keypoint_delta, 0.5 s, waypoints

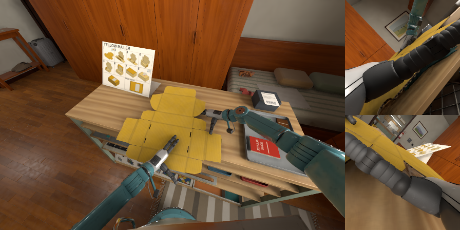R 200 588 470, -24 95 18, -77 -30 56, 96, tips 122 1 32, 26 144 97, 5 154 101. L -22 610 261, 32 83 46, -47 56 -68, 96, tips 121 2 33, 27 -144 96, 4 -155 101. Base. Head -4 48. Camera 1374, 0 74 67, 100 0 0

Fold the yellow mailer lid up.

R502500499t500500500i500502496m499500500 L499506498504498506501492503t501499499i500501500m501502502 B500500500
